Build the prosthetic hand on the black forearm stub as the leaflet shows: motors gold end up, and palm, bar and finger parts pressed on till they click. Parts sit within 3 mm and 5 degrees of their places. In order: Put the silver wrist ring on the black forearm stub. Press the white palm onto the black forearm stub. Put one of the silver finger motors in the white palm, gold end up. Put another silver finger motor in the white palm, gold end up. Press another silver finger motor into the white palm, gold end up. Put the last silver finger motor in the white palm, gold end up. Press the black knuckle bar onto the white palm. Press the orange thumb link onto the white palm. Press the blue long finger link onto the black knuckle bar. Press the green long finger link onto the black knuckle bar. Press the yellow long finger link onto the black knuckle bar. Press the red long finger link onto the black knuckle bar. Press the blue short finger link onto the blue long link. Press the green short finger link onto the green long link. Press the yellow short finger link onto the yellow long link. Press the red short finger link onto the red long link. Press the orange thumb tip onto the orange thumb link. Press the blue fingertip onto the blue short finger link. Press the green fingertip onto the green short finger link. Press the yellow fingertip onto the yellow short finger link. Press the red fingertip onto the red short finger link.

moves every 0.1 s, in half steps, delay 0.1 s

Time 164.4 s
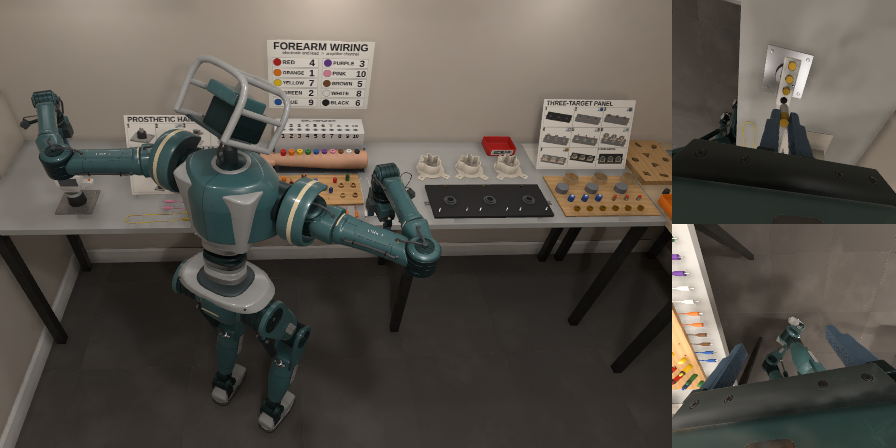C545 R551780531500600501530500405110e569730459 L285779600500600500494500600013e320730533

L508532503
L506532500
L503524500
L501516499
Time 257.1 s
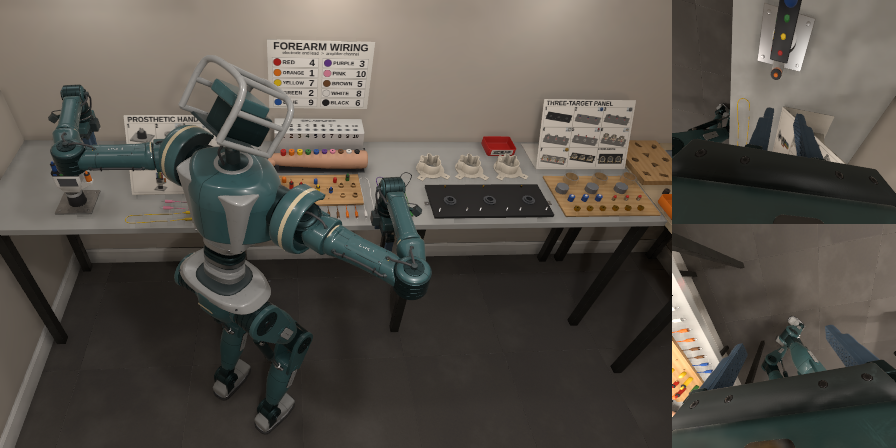C545 R554780516500600500516500401110e561731442 L307776608500600500492500600029e327727536

L596504526e499504510
Re500506500 L596502526
L593504526e496504527
L589504527
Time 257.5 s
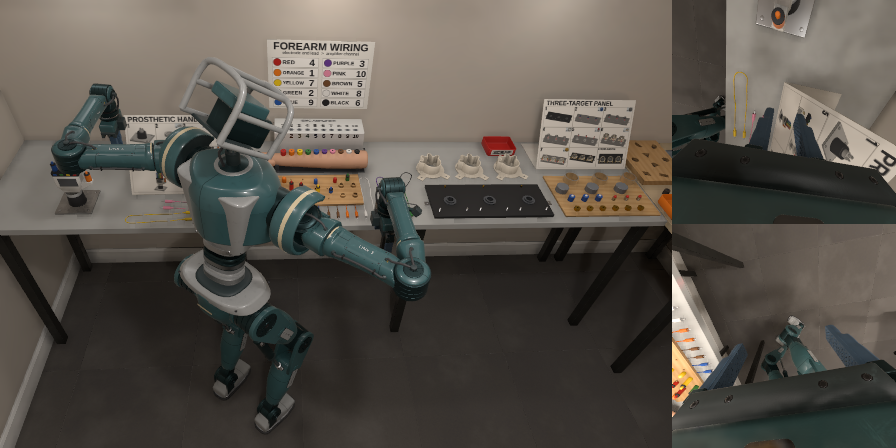C545 R554780516500600501516500401110e561732442 L328777613500600500492500600029e326728538

L592506527
L593502526e495502547
L593502526
L590502526
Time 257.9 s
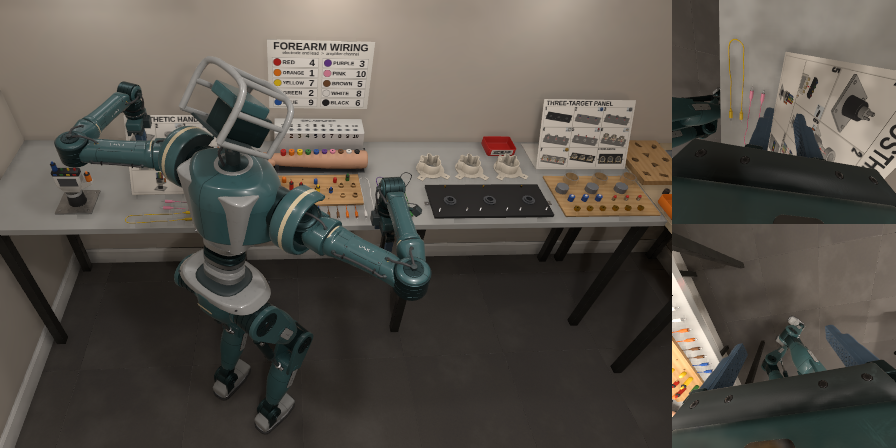C545 R554780516500600500516500401110e561731442 L347778619500600500492500600029e325728546

L592504525
L593504523e505504571
L593504520
L595504516
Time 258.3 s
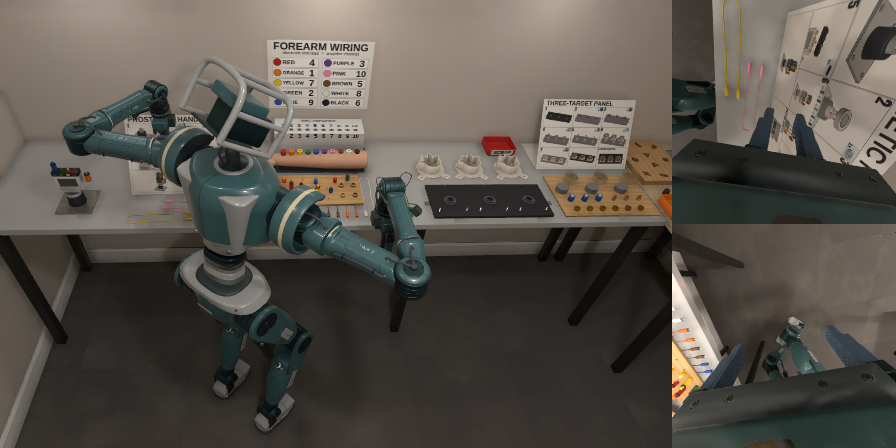C545 R554780516500600500516500401110e561731442 L367779624500600500492500600029e326728560

L598506511
L598506508
L598508502
L598508494499502499500
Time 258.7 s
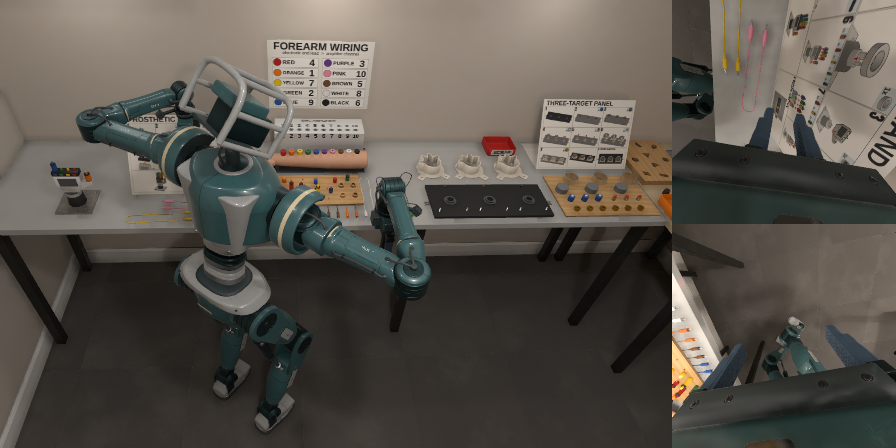C545 R554780516500600500516500401110e561731442 L388780626500600500492500600029e329728576

L596510486
L593512481500502500500
L593512478501504499500
L595510477
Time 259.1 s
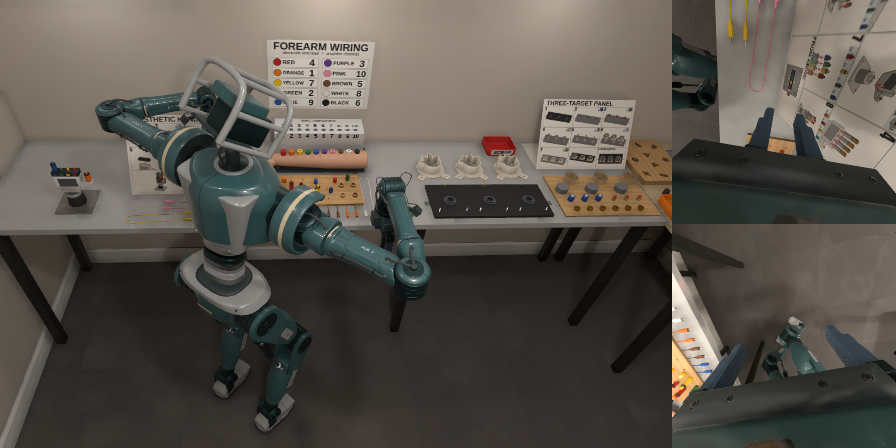C545 R554780516500600500516500401110e561731442 L408782623500600500493500600029e337730593

L593508478
Re500498500 L593510478500502500500e573508574
L593514481
L595516482500502500500
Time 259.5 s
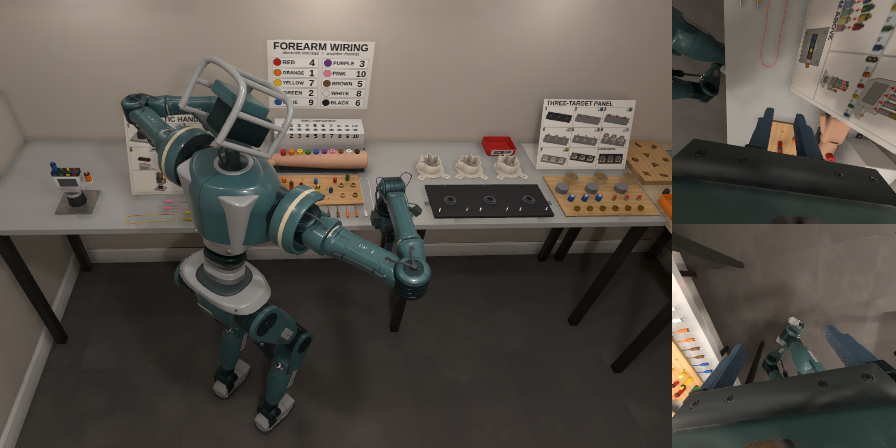C545 R554780516500600500516500401110e561731442 L428784618500600500495500600029e352733610

L593522484
L591524489
L589530494
L589534496
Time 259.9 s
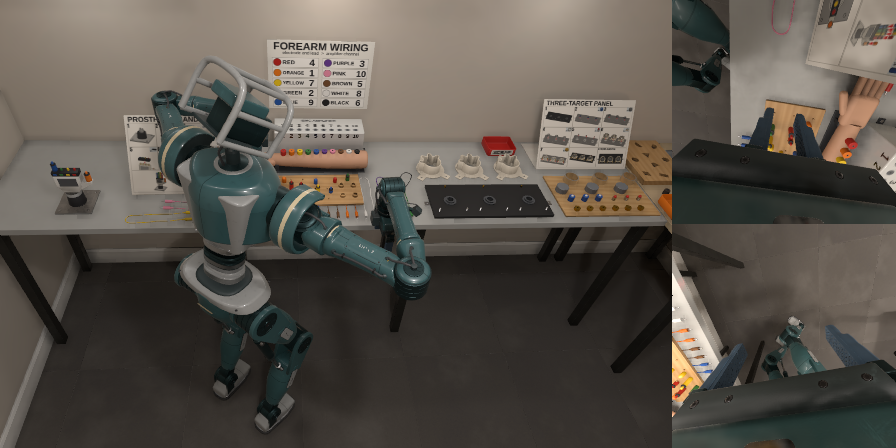C545 R554780516500600500516500401110e561731442 L448789615500600500495500600029e372736622

L588540498
L583544502
L581546505
L576550506e575520505
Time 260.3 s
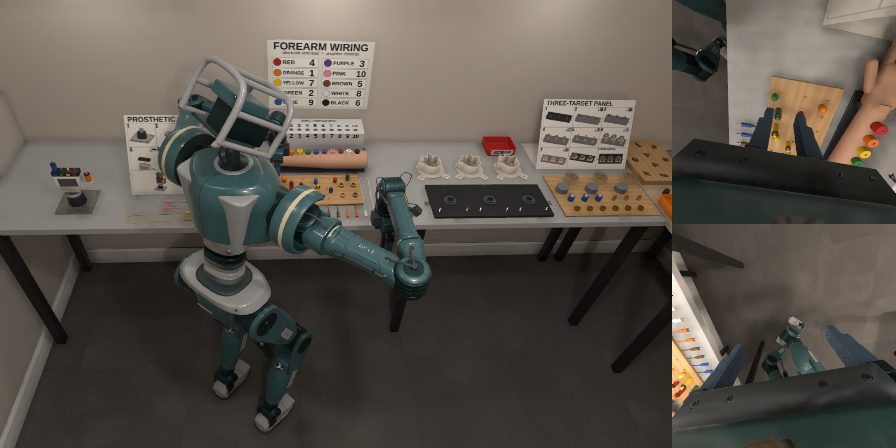C545 R554780516500600500516500401110e561731442 L467798615500600500495500600029e391741627

L558558505
L538564502501502499500
L518556499
L506540500
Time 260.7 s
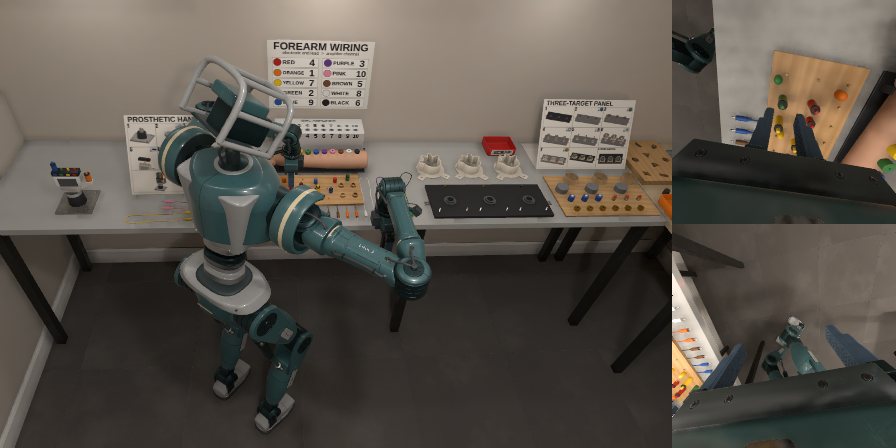C545 R554780516500600500516500401110e561731442 L478811615500600500496500600029e404747627

L499522501
hold
L500500500
hold
hold
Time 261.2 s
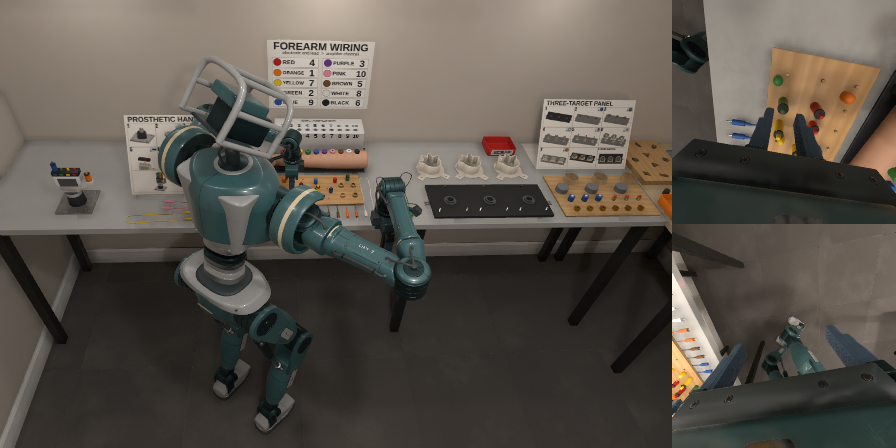C545 R554780516500600500516500401110e561731442 L478815615500600500496500600029e405749627

L500500500
L500502500
L500506500
L501508499
L501510499
L500510500
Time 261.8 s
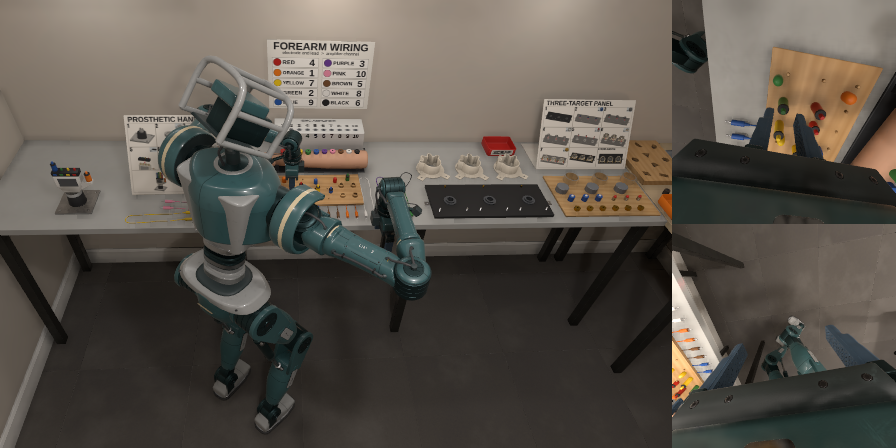C545 R554780516500600500516500401110e561731442 L478816615500600500496500600029e405750627

L500510500
L500512500
L501512499
L500512500
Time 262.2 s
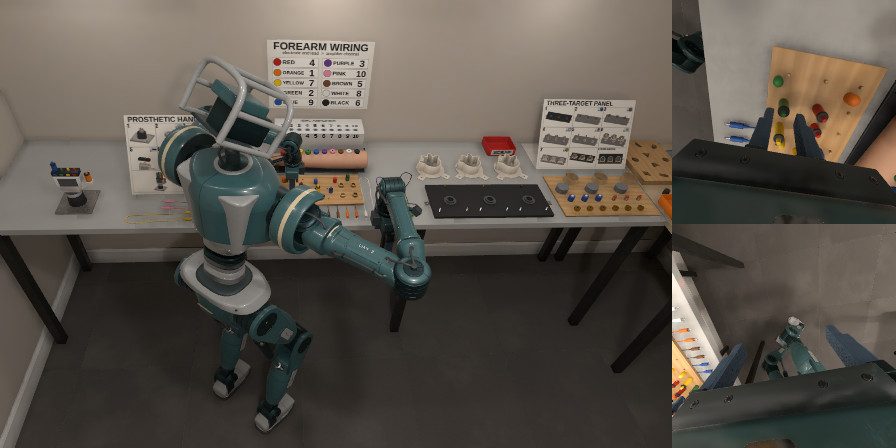C545 R554780516500600500516500401110e561731442 L478818615500600500496500600029e405751626

L500510500
L500510500
L500510500
L500512500
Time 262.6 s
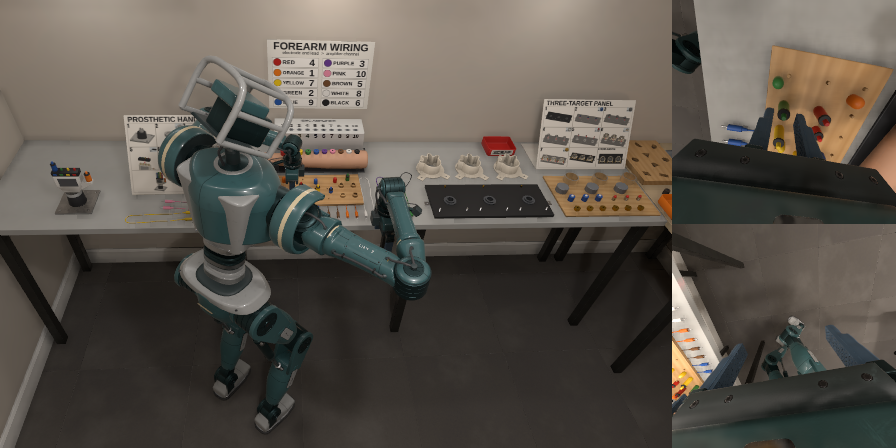C545 R554780516500600500516500401110e561731442 L479820615500600500496500600029e405752626

L500512500
L500512500
L499512501
L500512500
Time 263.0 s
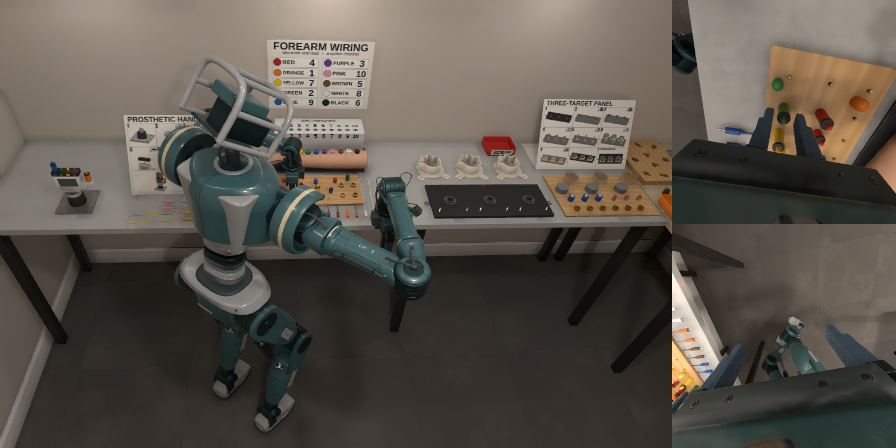C545 R554780516500600500516500401110e561731442 L479823615500600500496500600029e406753626

L500512500
L500512500
L500510500
L500510500
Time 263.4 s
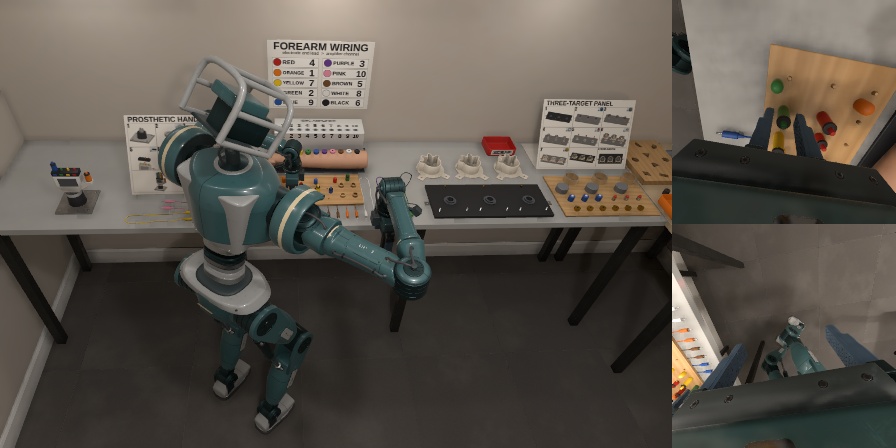C545 R554780516500600500516500401110e561731442 L479825615500600500496500600029e406754625

L500508500
L500506500
hold
hold
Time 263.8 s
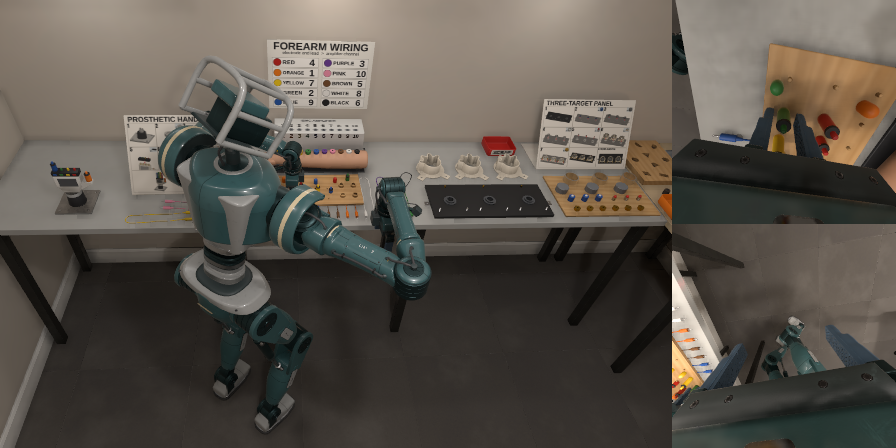C545 R554780516500600500516500401110e561731442 L479827615500600500496500600029e406755625

hold
L500500500499500499471
hold
hold
hold
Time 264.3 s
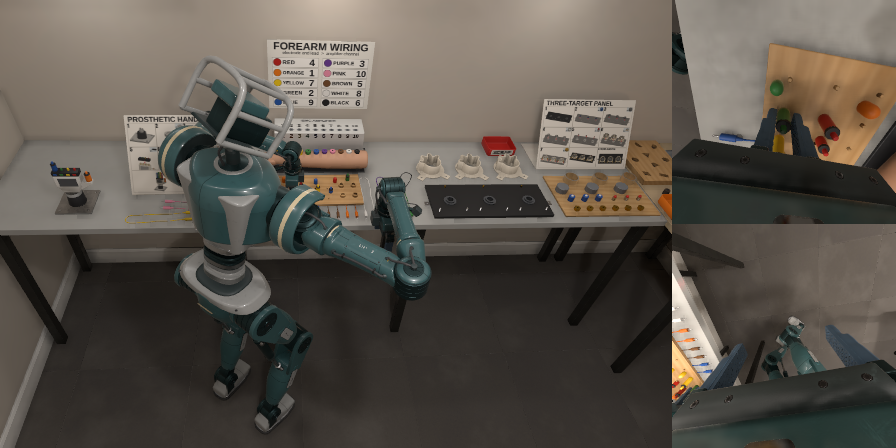C545 R554780516500600500516500401110e561731442 L479827615501600500496501600018e406755625

hold
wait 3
L499494501
L499488501
L500482500
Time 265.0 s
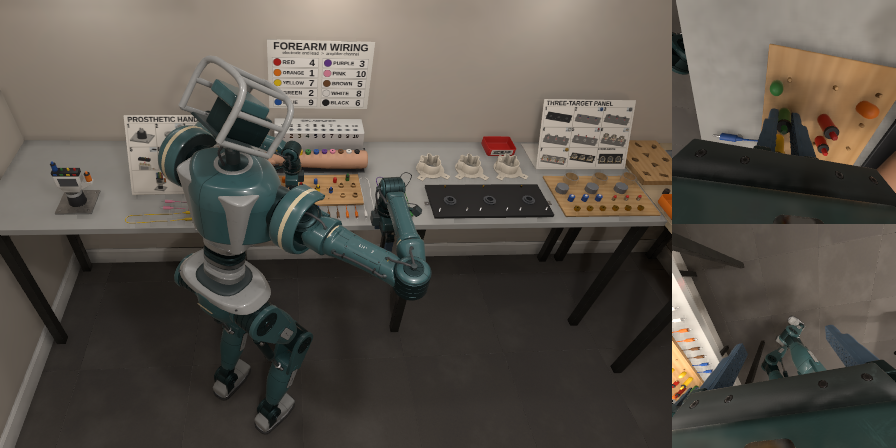C545 R554780516500600500516500401110e561731442 L478826615501600499496501600017e405755625

L500480500
L500476500
L500476500
L501482499
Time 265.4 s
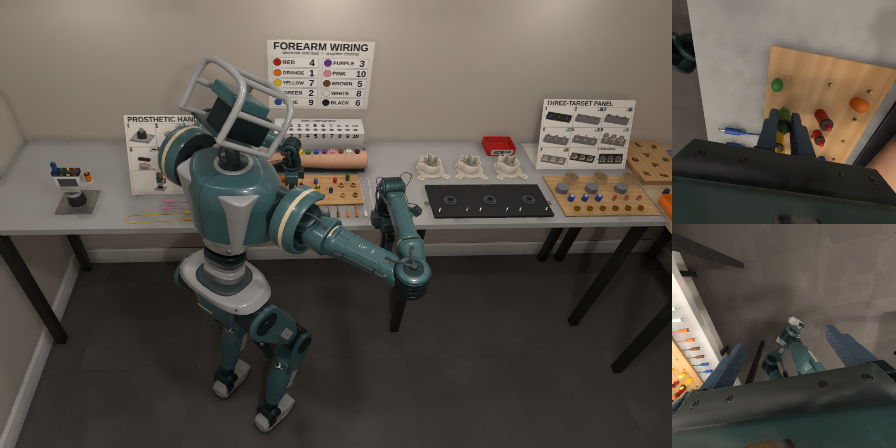C545 R554780516500600500516500401110e561731442 L478822615501600500496500600017e405753626

L500484500
L500476500
L500464500
L492448500
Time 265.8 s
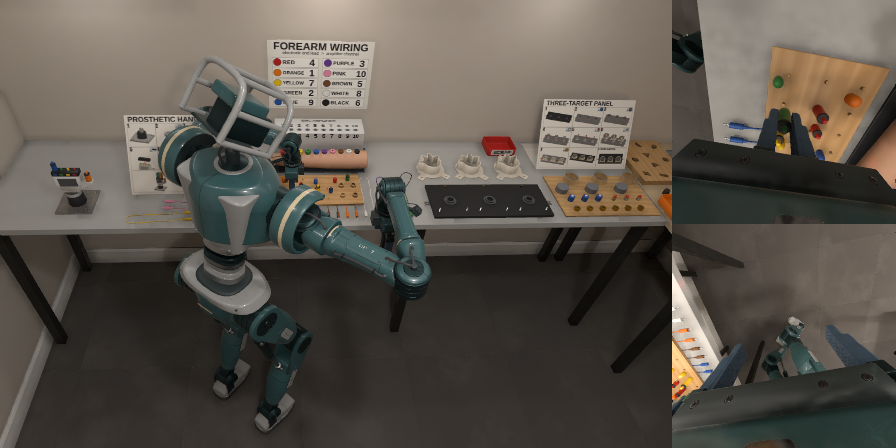C545 R554780516500600500516500401110e561731442 L478817615501600500496500600017e405751626

L479436498
L453434498
L429442497
L415454497
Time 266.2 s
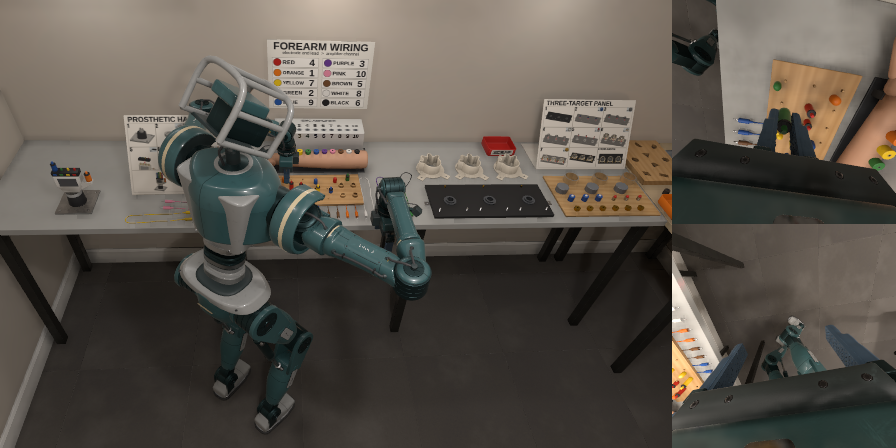C545 R554780516500600500516500401110e561731442 L471804615501600500496500600017e399746628

L410464497
L408466495e410470480
L411466495
L412466497
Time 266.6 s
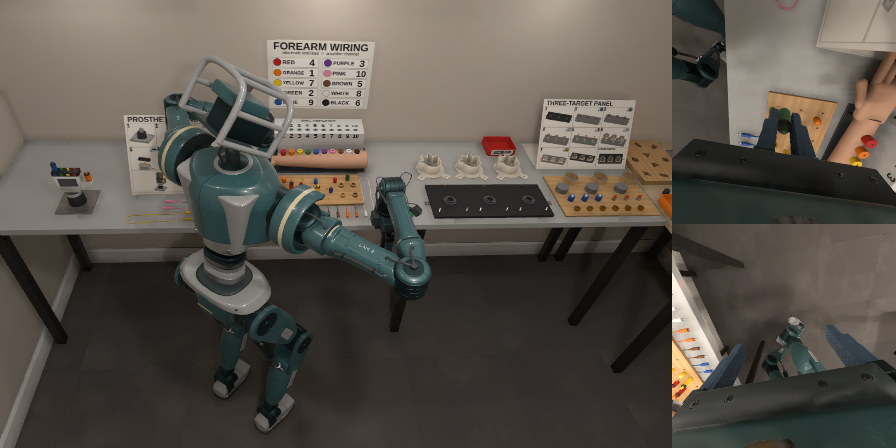C545 R554780516500600500516500401110e561731442 L452796614501600500496500600017e380740625

L411466498
L409466502
L408466506
L408470512
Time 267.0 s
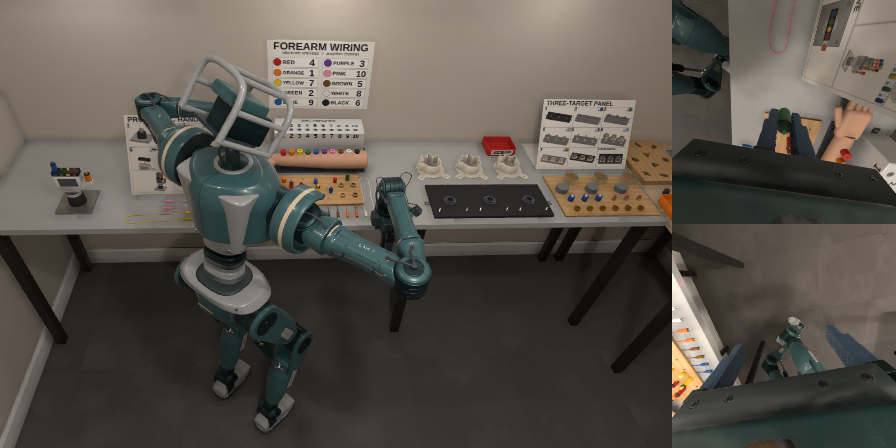C545 R554780516500600500516500401110e561731442 L433788614501600500496500600017e360735616

L405472515
L408474518
L409474522
L409478525e450496423
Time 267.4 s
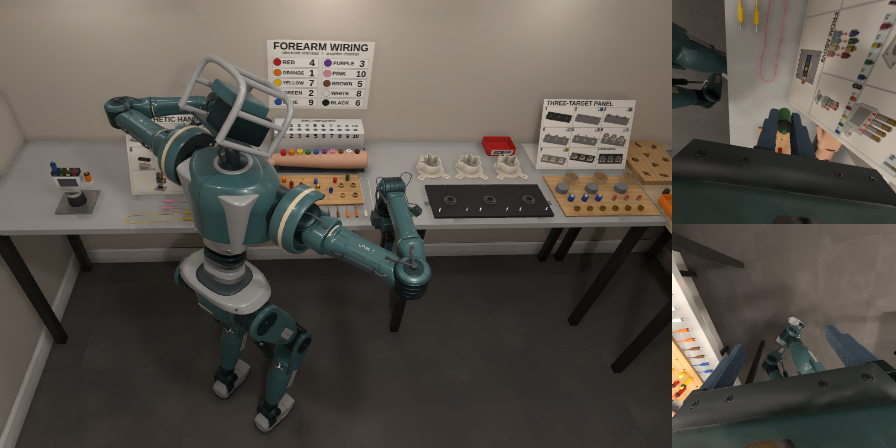C545 R554780516500600501516500401110e561731442 L413782618501600499496501600017e342730600

L408482526
L405484523
L404484519e467496426
L402486512
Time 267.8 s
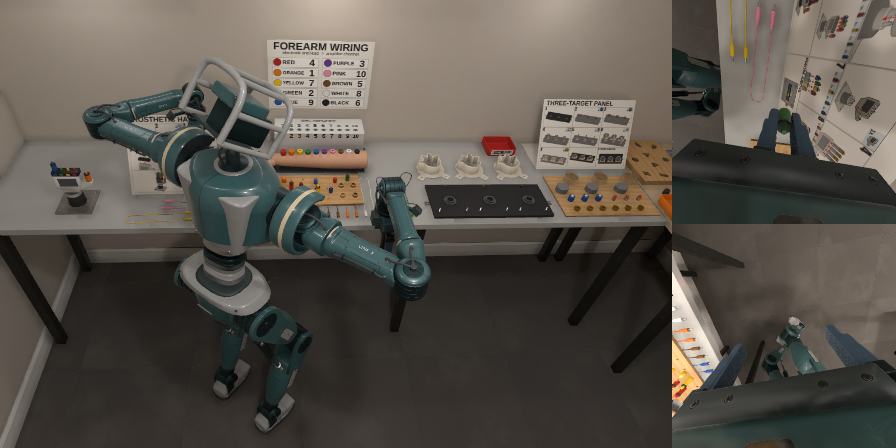C545 R554780516500600501516501401110e561732442 L393778623501600499496501600017e332729583

L404490508
L401492499500498503500
L402492492
L404494485e489504426
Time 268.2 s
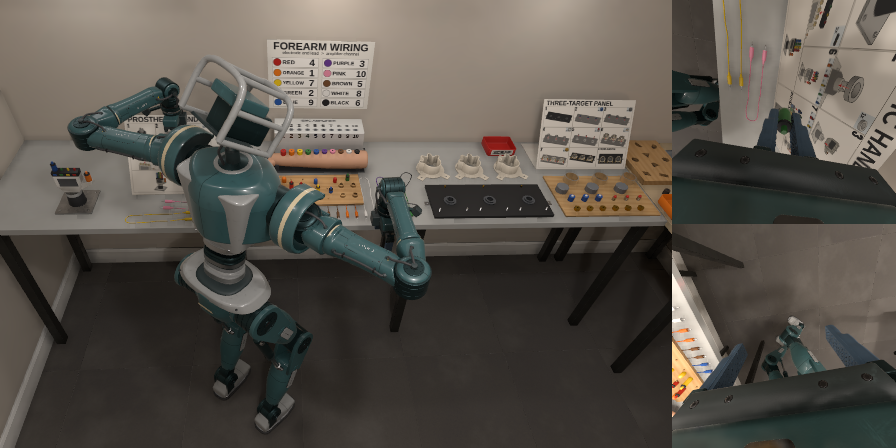C545 R554780516500600500516500401110e561731442 L372776624501600500496501600017e327728567

L405496481500498500500
L408498478
L408498478
L410500477501498501500e502506448
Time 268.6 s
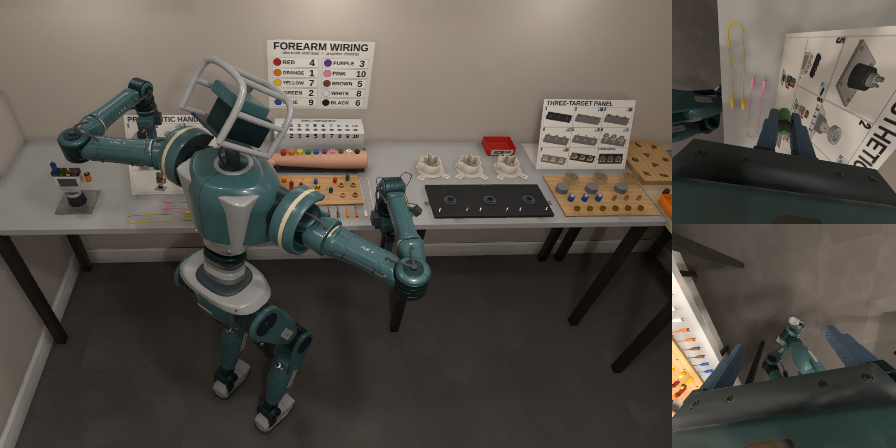C545 R554780516500600501516501401110e561731442 L352775620501600500495500600017e325729552

L408500475
L407502474499498501500
L407502474499498501500
L405502475e504504473
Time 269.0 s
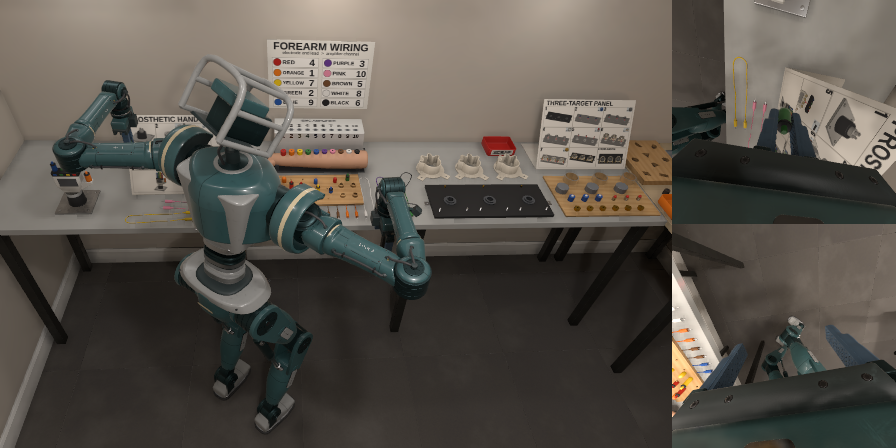C545 R554780516500600500516500401110e561730442 L332775615501600499493501600017e326729541

L405502475500498500500
L405504475
L405506475500498503500
L408506475e500504497
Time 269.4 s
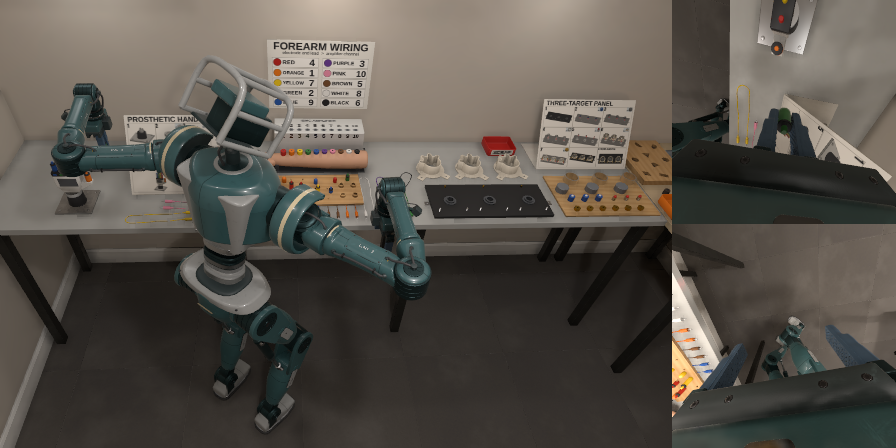C545 R554780516500600501516500401110e561731442 L312776609502600500492501600017e327729537

L408506475
L408508475
L408510475
L414510475
